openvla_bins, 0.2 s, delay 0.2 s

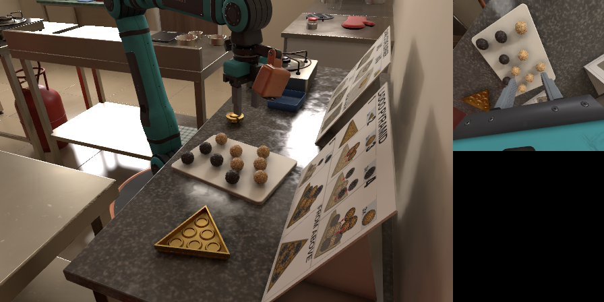R 50 -112 858, 2 85 53, 75 -37 55, 50. Camera 528, -2 -85 -53

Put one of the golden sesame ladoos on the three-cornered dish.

124 138 136 128 123 125 117
